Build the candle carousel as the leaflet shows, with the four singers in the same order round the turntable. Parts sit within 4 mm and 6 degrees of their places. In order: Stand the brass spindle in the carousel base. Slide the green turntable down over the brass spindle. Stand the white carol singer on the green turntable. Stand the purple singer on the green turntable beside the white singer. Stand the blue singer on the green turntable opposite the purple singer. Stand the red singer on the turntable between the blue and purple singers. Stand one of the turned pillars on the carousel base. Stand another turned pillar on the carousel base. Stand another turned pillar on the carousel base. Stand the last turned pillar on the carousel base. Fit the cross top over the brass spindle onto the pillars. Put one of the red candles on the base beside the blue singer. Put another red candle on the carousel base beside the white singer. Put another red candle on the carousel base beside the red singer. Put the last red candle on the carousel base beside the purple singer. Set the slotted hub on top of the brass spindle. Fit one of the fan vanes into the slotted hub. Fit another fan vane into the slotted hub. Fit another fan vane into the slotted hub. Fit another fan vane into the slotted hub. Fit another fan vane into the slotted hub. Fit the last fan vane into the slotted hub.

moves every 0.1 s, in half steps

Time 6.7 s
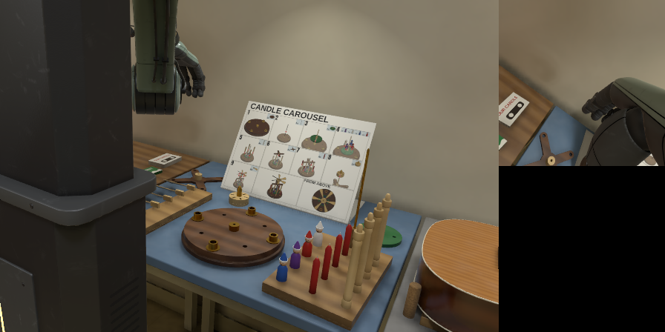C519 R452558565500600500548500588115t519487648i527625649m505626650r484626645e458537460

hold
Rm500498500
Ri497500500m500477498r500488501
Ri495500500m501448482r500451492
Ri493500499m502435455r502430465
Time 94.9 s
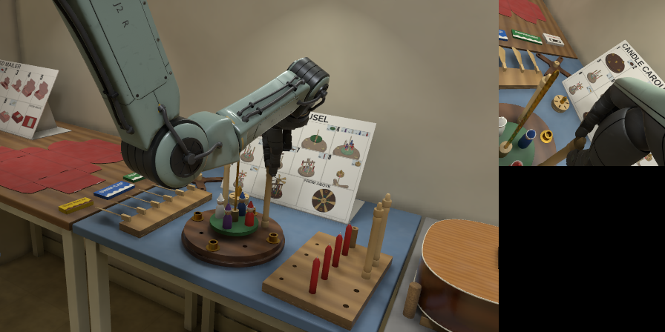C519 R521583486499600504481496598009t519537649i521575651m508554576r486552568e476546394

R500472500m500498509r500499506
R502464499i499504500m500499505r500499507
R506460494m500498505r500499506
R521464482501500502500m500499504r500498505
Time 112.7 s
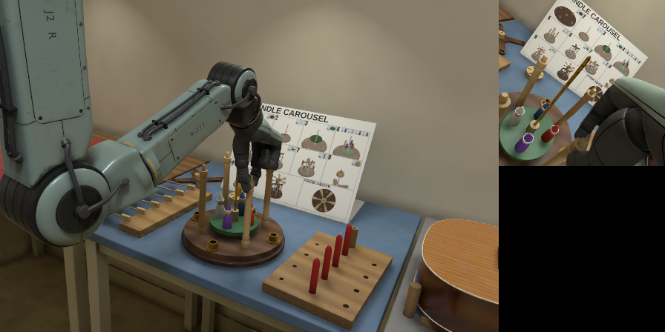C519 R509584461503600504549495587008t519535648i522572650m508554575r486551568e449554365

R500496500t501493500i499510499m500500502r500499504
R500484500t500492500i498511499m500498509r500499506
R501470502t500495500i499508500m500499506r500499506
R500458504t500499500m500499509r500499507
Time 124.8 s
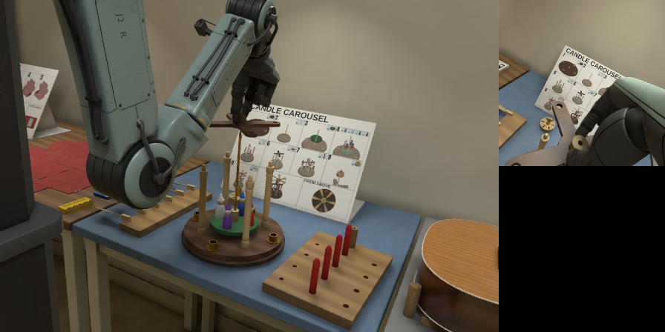C519 R501551480482597514543495590007t520538648i521575650m508554576r487552567e465553390

R499502498500498500500
R502508499500494500500
R501510497500492500500
R500510496500492500500
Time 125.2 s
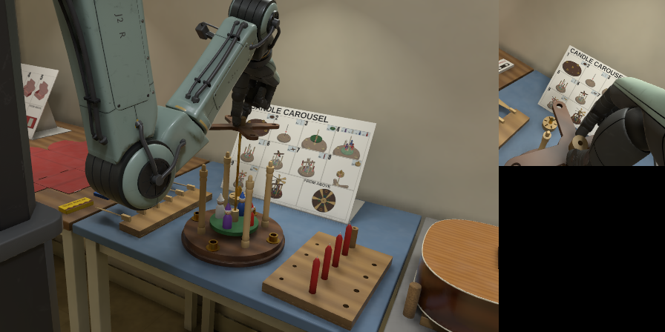C519 R501552479482597513539495592007t520538648i521575650m508554576r487552567e465553389

R500510496
R499510498
R498510501
R499512503
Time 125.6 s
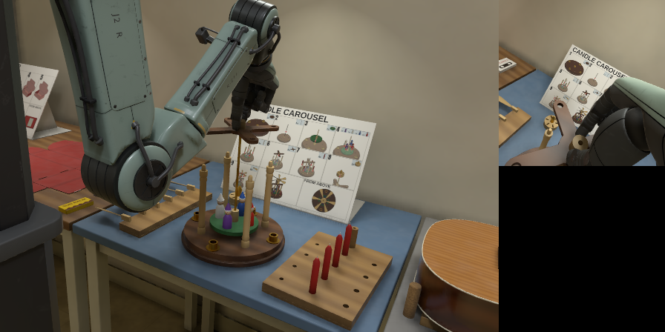C519 R501554479482597513538494592007t520538648i521575650m508554576r487552567e464553388

R500500500
hold
hold
hold
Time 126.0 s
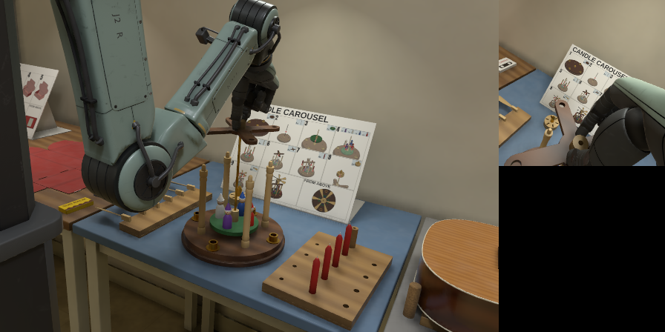C519 R501554479482597513538495592007t520538648i521575650m508554576r487552567e464553388

hold
hold
R502490499
R502484499
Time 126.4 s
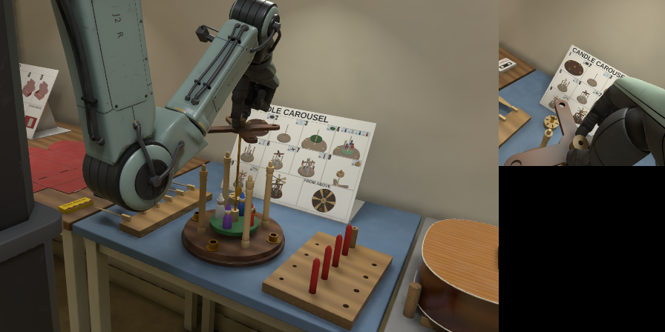C519 R501553479482597513538495592007t520538648i521575650m508554576r487552567e464553388

R500488500
hold
hold
hold
R501502502498498501500
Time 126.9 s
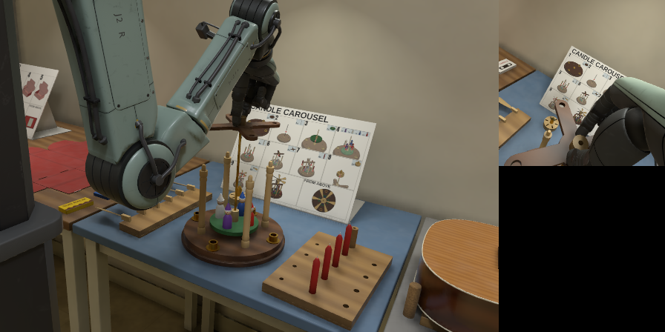C519 R501552479482597513538495592007t520538648i521575650m508554576r487552567e465553389

R502506506493494504500
R502510506493492504500
R502510503
R500510500
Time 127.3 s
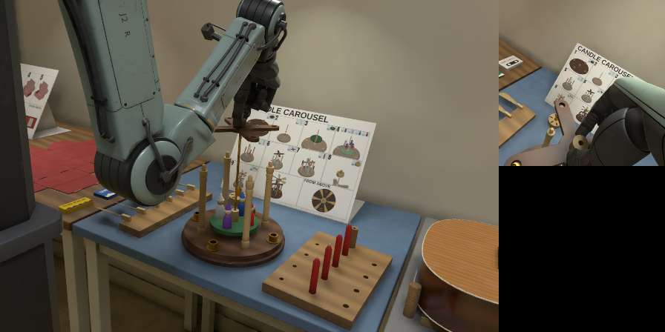C519 R501554480479597509534499594007t520538648i521575650m508554576r487552567e467553391

R499510498
R499510498
R500510500
R501510502
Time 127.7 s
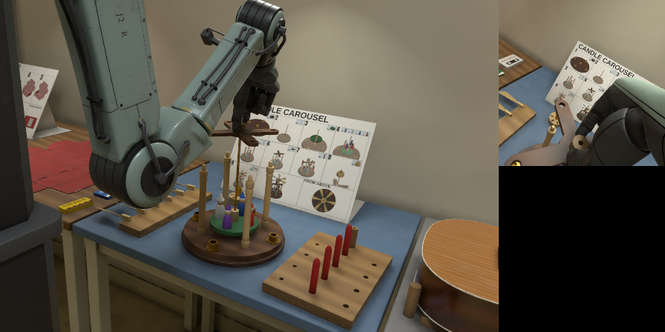C519 R501556480479597509534499594007t520538648i521575650m508554576r487552567e466553390

R500510500
R499510498
R499512498
R500512500
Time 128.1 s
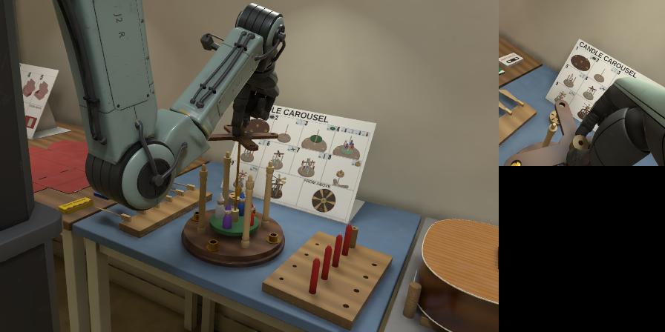C519 R501559480479597509534499594007t520538648i521575650m508554576r487552567e465553389

R500512500
R500510500
R502510499
R501510497
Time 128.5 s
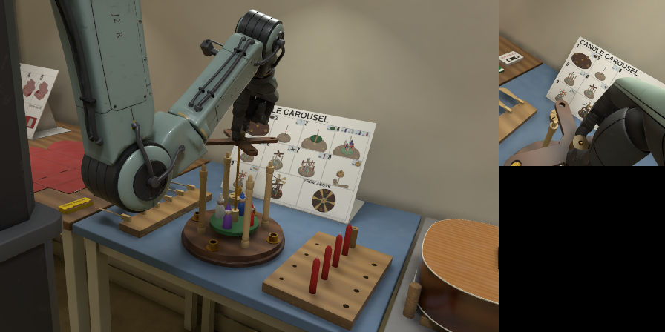C519 R501561480479597509534499594007t520538648i521575650m508554576r487552567e464553387

R499510498
R499510498
R500510500
R500510500
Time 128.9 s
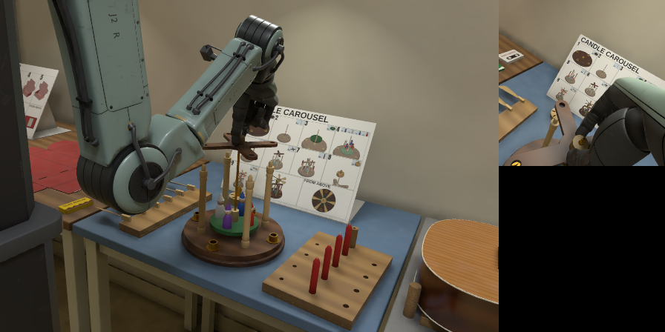C519 R501564479479597509534499594007t520538648i521575650m508554576r487552567e463554386

R500510500
R500510500
R500510500
R500510500
